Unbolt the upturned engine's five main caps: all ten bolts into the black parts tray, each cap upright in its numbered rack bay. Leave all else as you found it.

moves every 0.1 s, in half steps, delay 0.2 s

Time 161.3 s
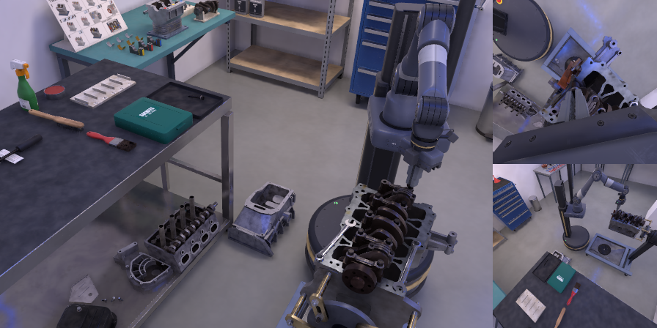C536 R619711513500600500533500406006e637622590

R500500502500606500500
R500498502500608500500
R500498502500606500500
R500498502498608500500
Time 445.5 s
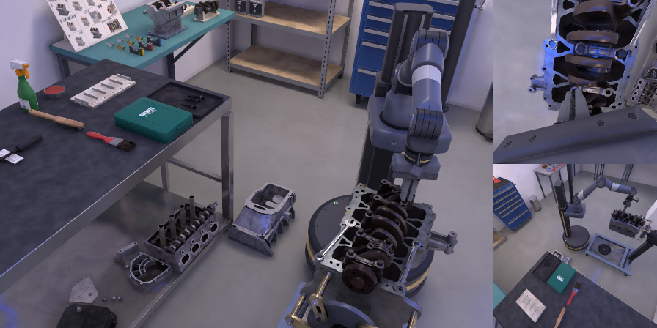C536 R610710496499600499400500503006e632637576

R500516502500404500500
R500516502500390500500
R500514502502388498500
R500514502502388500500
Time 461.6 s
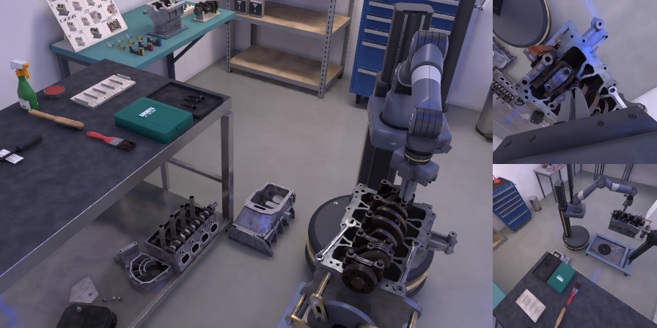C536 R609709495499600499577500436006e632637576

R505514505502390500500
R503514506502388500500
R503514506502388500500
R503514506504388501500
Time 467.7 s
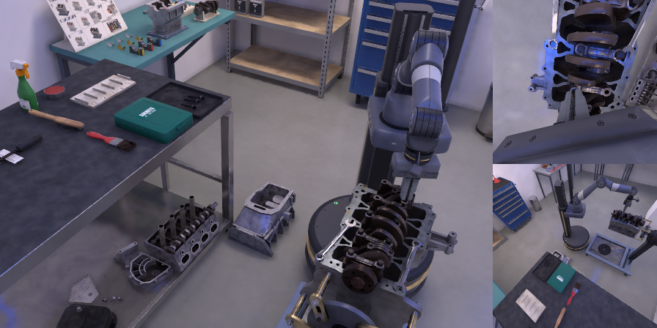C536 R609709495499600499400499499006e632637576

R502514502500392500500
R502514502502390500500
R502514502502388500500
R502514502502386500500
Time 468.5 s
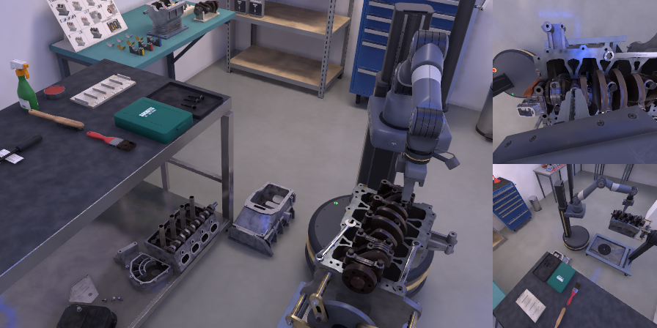C536 R609709495499600499496499400005e632637576

R503514504502388498500
R503514504502390500500
R503514504502388500500
R503514504502388498500
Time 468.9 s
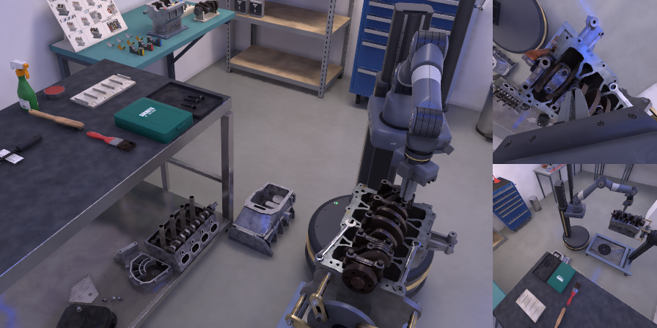C536 R609709495499600499570500428005e632637576

R503514504502388498500
R503514504502388500500
R503514504502388500500
R503514504502388500500
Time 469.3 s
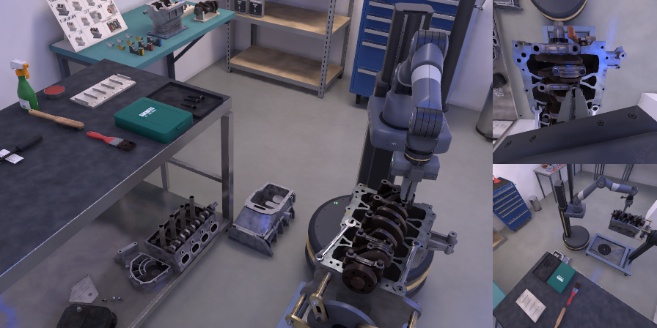C536 R609709495500600499600500502005e632636576

R501514506502388500500
R501514506502388500500
R501514506504388501500
R501514504504388501500
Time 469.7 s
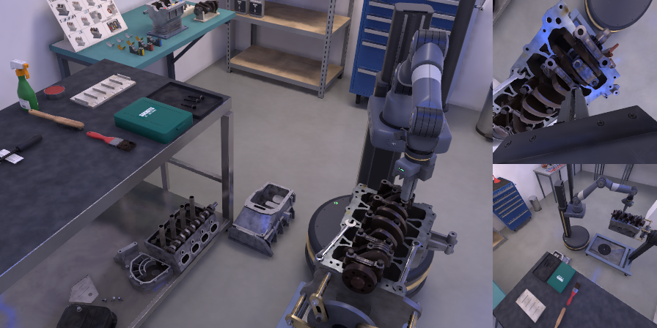C536 R609709495500600498558502581005e632636577

R501514504502390500500
R501514506502390500500
R501516506502388500500
R501516504502388500500
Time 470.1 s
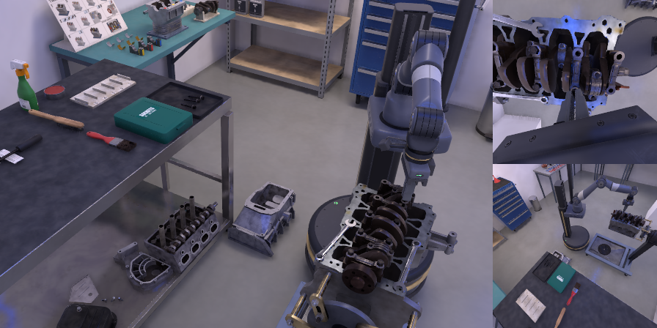C536 R609709495499600499480501598005e632637576

R501516504502386500500
R501516504502396500500
R501516504502434498500
R501516504502474498500
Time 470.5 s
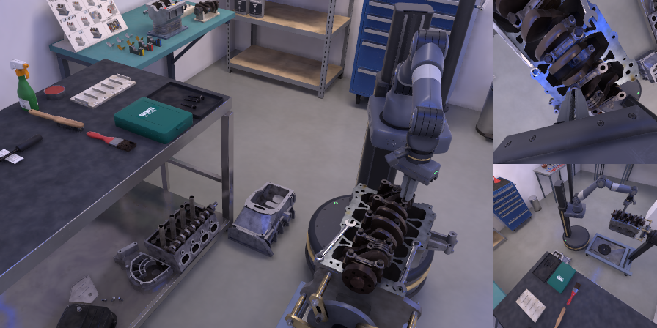C536 R609709495499600499421500562005e632636577

hold
hold
R500500502
R500488502502502498517
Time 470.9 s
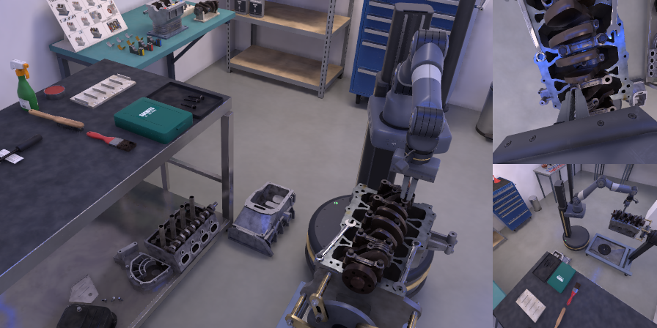C536 R609709495499600499411500545005e632636576

R500482502500516500500
R500484502500534500500
R502492502500564500500
R502498502500590500500
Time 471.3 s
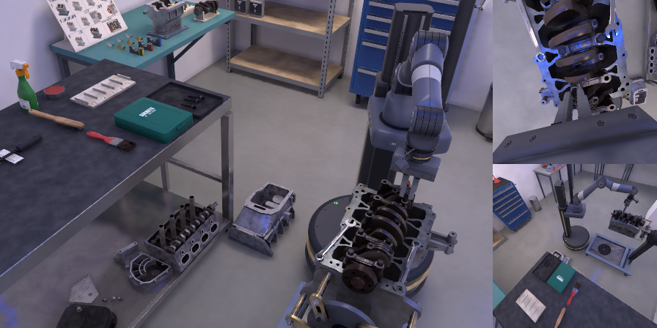C536 R609706495500600500415500552021e632637576

R501498504500604500500
R499498504500608500500
R500498502500606500500
R500498502500608500500
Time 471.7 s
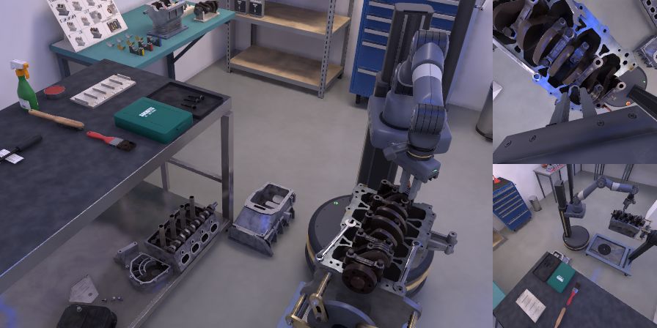C536 R610706496500600500475500597022e632636577

R500500502500606500500
R499500504500608500500
R499498504500604500500
R500498502498604500500
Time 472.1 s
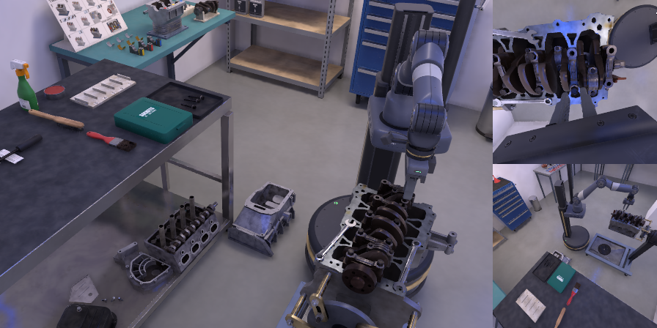C536 R610706496500600500553500585022e632636577

R500500502498606500500
R500500502500606500500
R500498502500608500500
R500500502500608500500
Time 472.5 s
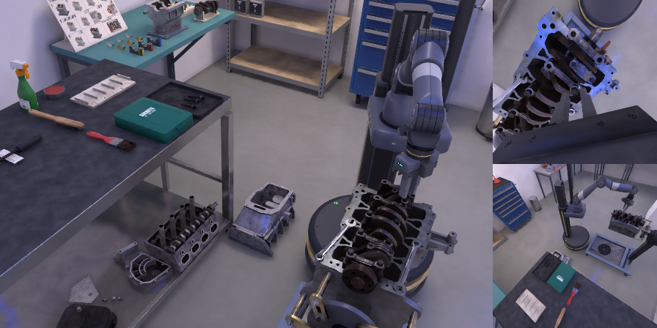C536 R610706496500600500597500523022e632636577

R499498504500606500500
R500498502500606500500
R500498502498606500500
R500500502498606500500
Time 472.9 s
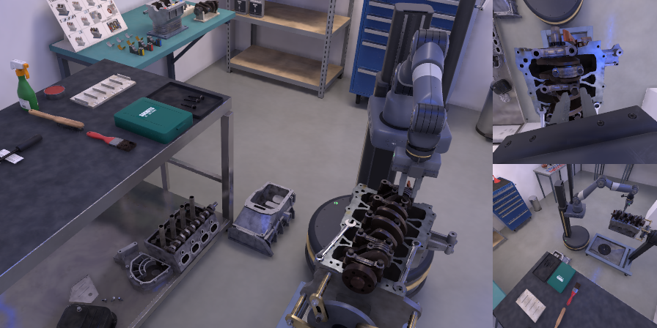C536 R610706496500600500589501455022e632636577

R500498502500606498500
R500500502500606498500
R500500502500606500500
R501498504500606500500
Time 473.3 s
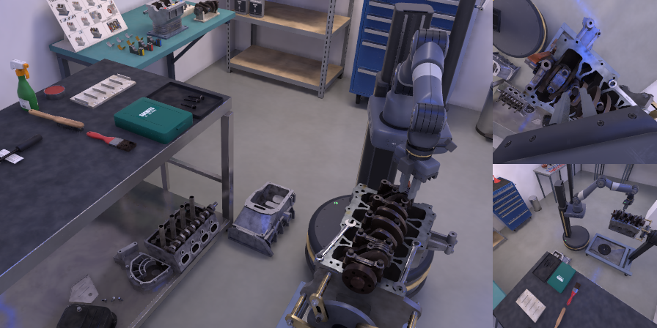C536 R610706495500600500521500402022e632636576

R502498502498606500500
R500498502498598500500
R498498502500562500500
hold
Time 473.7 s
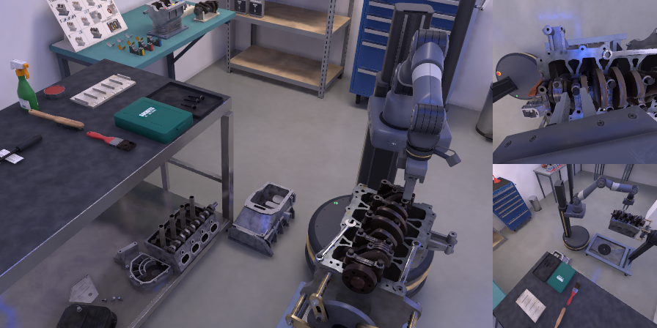C536 R610706496500600499446500416022e632636577

hold
hold
R500500500500494500500
R500504498500490500500
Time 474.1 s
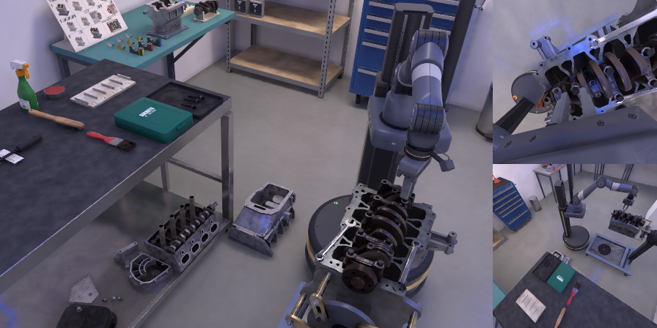C536 R609706496500600500439500421022e632636577

R500508498500492500500
R500510500
R500510502
R500510502
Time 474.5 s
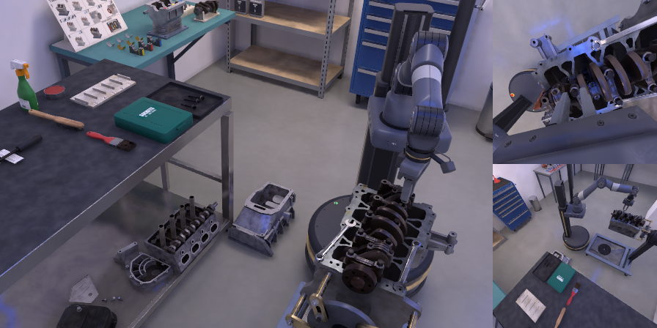C536 R609708495500600500442500418022e632637576

R500510502
R499510504
hold
R500500502
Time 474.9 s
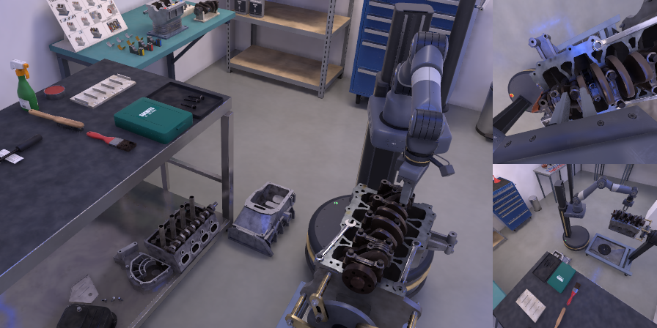C536 R609711495500600500442500418022e632638576

hold
hold
R500500502500500500478
hold
R500498502
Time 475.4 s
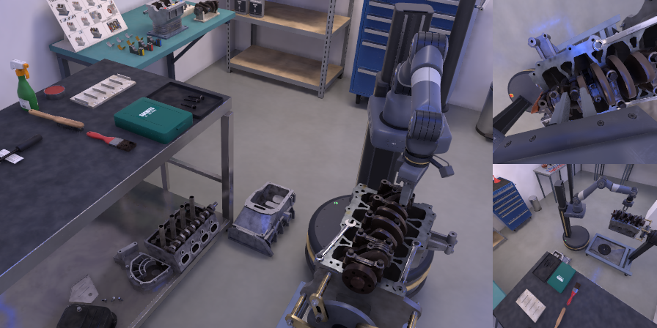C536 R609711495500600500442500418019e631638576

hold
hold
hold
R500498502498484500500
R498498502498464500500
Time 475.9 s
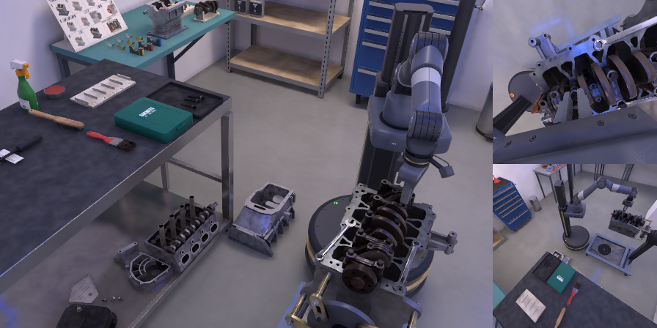C536 R610711495500600500443500418013e631638575

R498498502500436500500
R498496502500410502500
R498496502498396502500
R498496500500394500500
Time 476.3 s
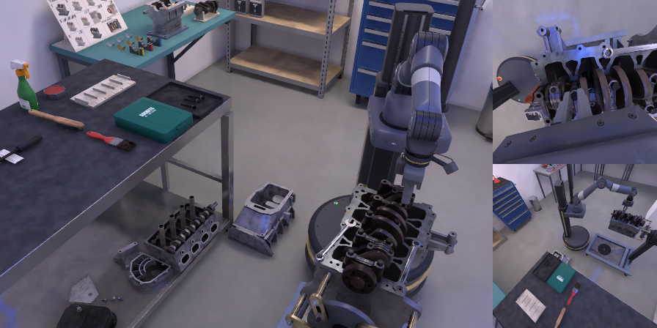C536 R610711495500600500493500400013e632638576

R498494500500394500500
R498494500498396500500
R498494500498394500500
R500492500498394500500
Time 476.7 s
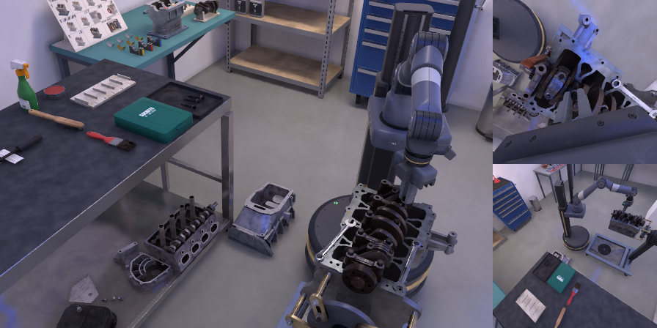C536 R610711495500600500558500418013e631638576

R500492498498394500500
R500492498498394500500
R500492498498394500500
R500492498498394500500
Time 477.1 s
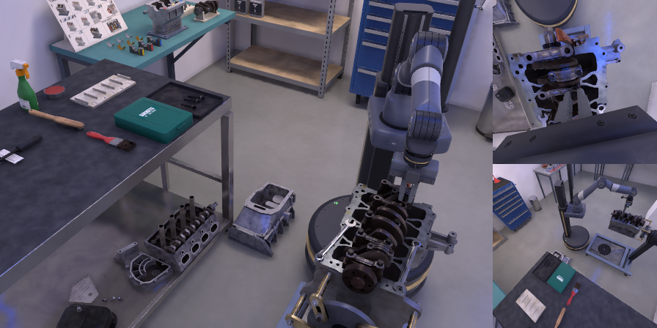C536 R609711496500600501599500483013e631638576

R500490498498394500500
R502490498498396500500
R502490498498396500500
R502490498498392500500
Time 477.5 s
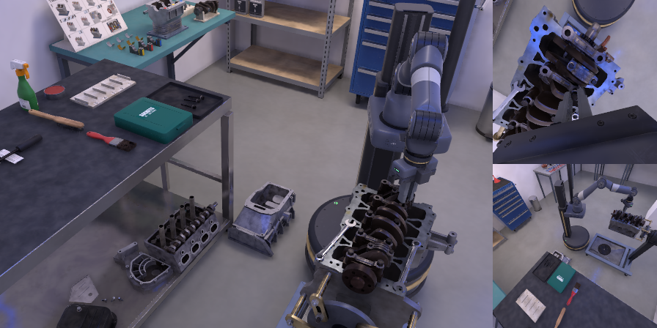C536 R609711496500600501575500566013e631638576

R502490498498394500500
R502488498498394500500
R502488498498394500500
R504488499498394500500
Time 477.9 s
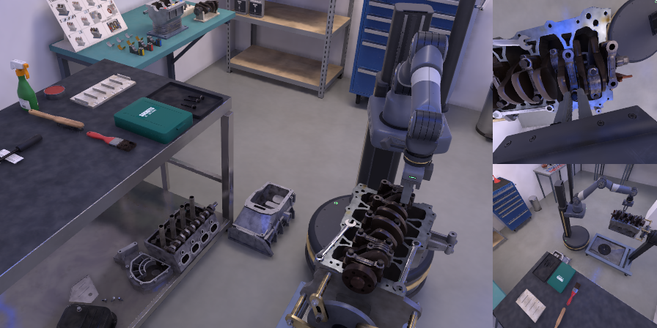C536 R609711495499600500517500599013e632637576

R504488501500392500500
R504488501500396498500
R504488501500394498500
R502486500498402500500
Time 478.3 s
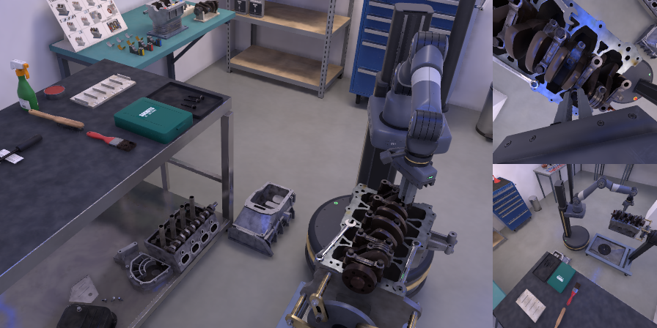C536 R609710495499600500442499581013e632637576

R502496502498436500500
hold
hold
hold
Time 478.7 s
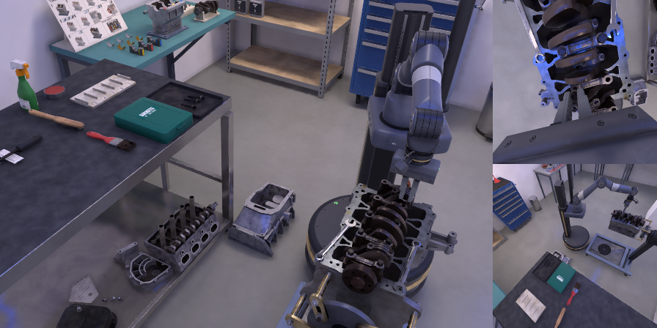C536 R609709495500600500411500546013e632637576

R502486502
R502472502
R502460502
R500454500
R498446500
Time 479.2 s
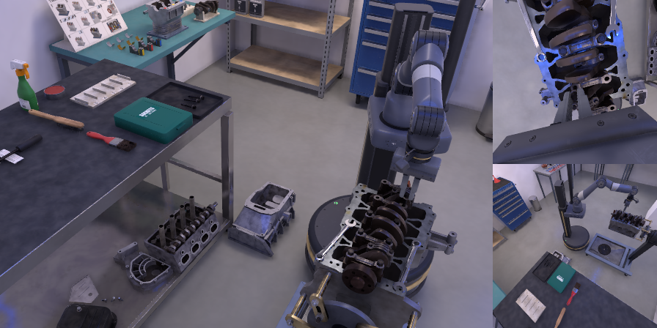C536 R610706495500600500411500546013e632636577

R498442502
R499440504
R501444504
R501466504
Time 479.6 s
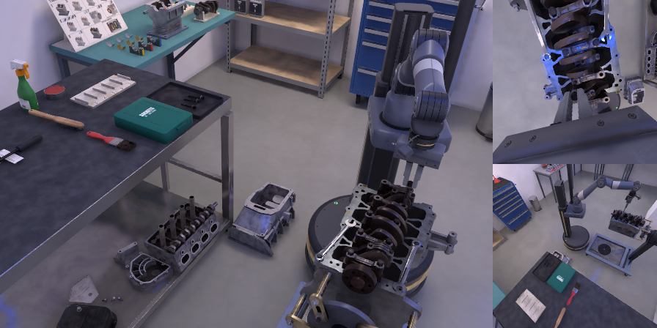C536 R609694495500600499411500546013e632636577

R502488502
hold
hold
R473490508498504500500
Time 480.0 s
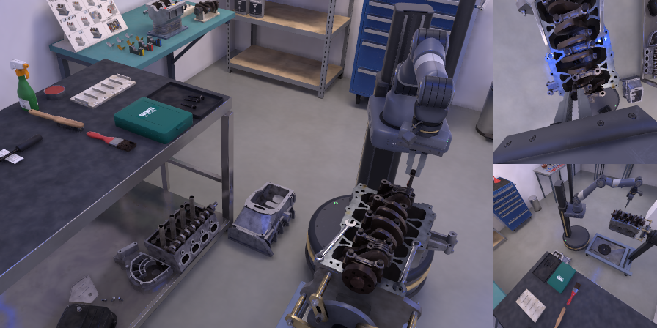C536 R610688495500600499411500546013e632636577

R440482514496510501500
R400484521494518503500
R371492527489524505500
R359500532487526504500
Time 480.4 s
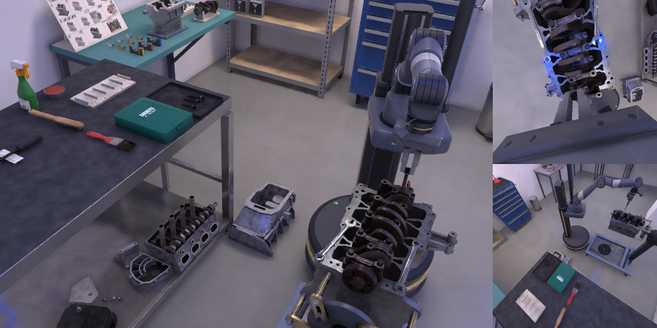C536 R601686497499600498414501551013e627636579

R360502534487526506500
R362506536487524508500
R363508542487524508500
R369510547489524509500
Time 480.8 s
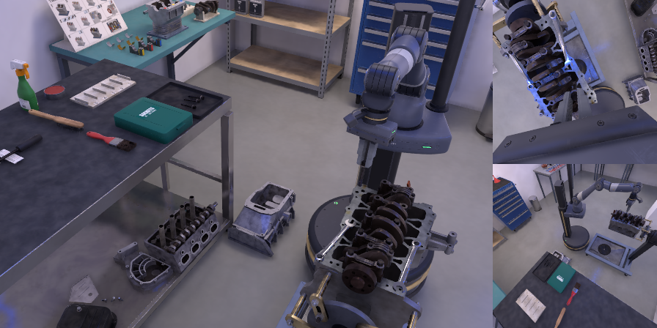C536 R571686503494599489425503566013e614637584

R372514552489524511500
R373516560489524511500
R374512566489524511500
R378512571490524511500
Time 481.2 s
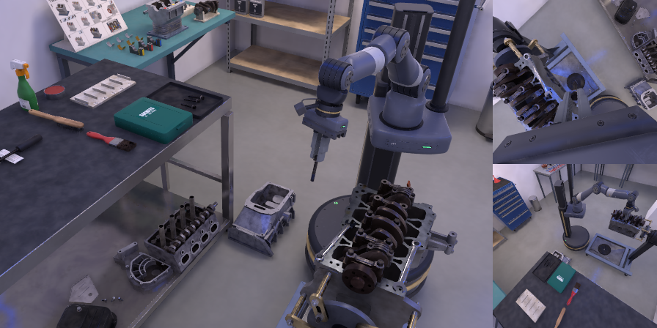C536 R542690513486597482438505578013e603639590

R383512577490524511500
R386510586490522511500
R389508590490522511500
R393510593492522513500
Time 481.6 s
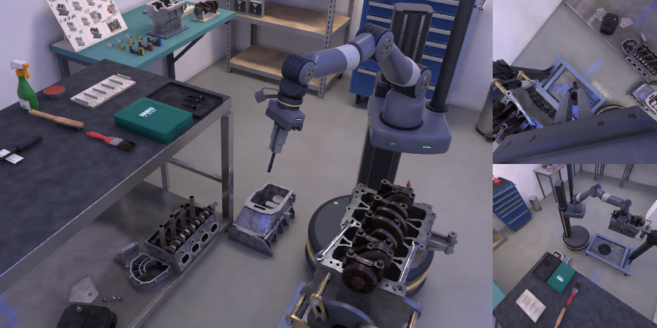C536 R516693529475594479452507588013e593641598

R395514595492522513500
R402516600492522513500
R407518609492522513500
R412518615494522513500
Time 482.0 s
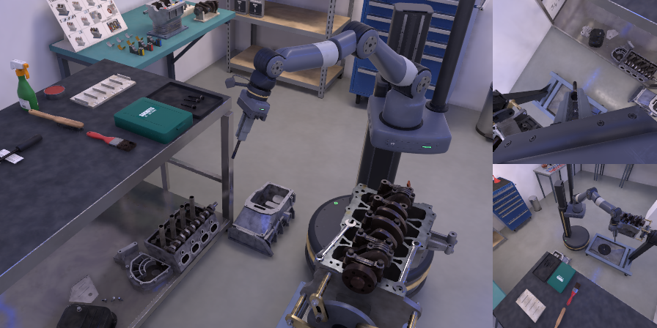C536 R492696549464591478466510594013e585643607

R418518618494522513500
R423518621496522514500
R429518626496522514500
R433520626496522512500
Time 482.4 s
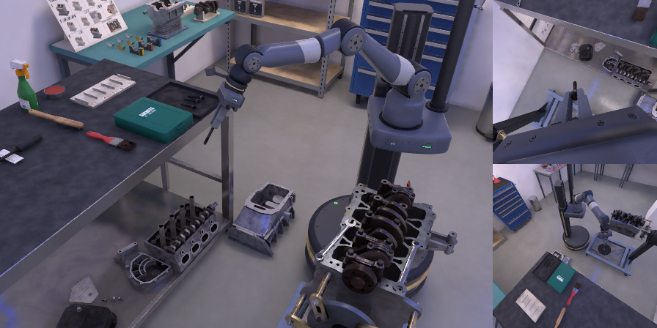C536 R473700574452586480481512598013e579645618

R437520627496520514500
R442518630498520514500
R450518635498522514500
R460518634498522514500
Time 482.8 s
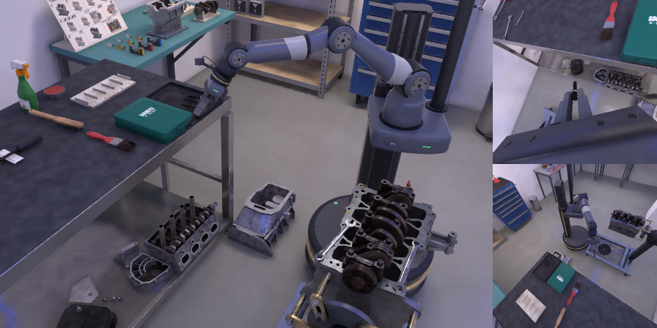C536 R457705602442580486496513599013e573648629

R468522637498520514500
R471526639498520514500
R473528640500520512500
R479532642500520512500
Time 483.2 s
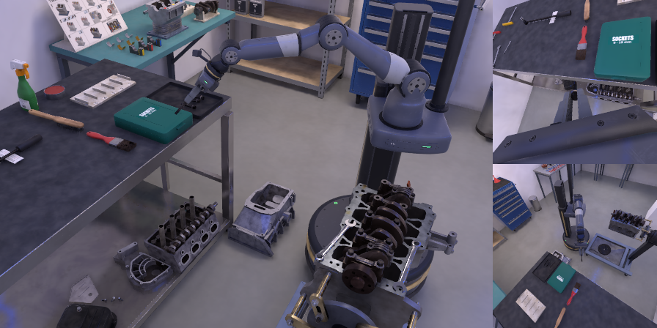C536 R448711635432573496511516598013e571650641

R485532643500520514500
R493538640502520512500
R496544637502520512500
R501550631502518512500
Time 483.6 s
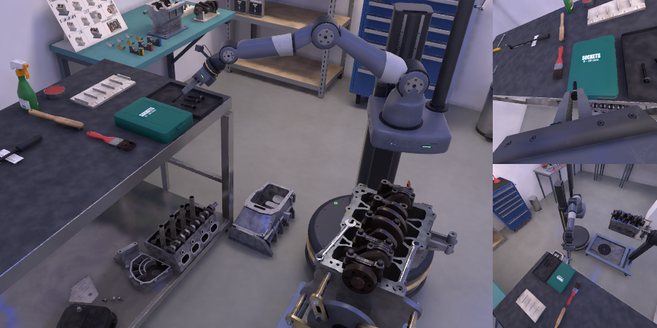C536 R444719666426567507524517596013e568656653

R504554626502518512500
R509572618503518510500
R510586604503514510500
R509584570501510506500
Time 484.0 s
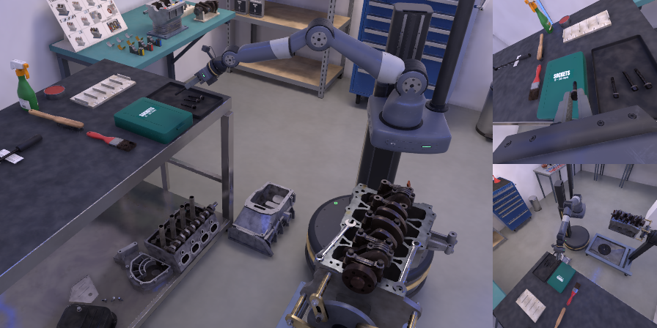C536 R444730690422561517534518592013e566665664

R506568533501506504500
R503554508
R500538500
R501528496
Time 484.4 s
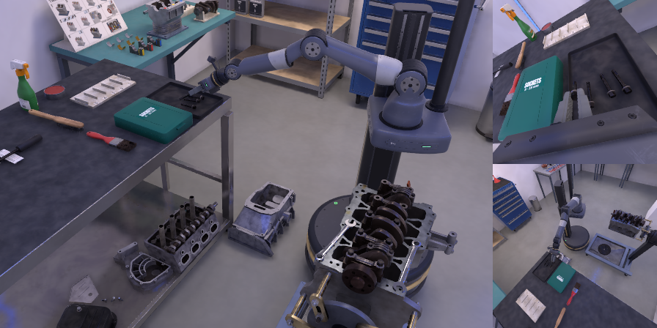C536 R445747703421557522539519590013e564677669

R501520496
R500508498
R502502498
hold
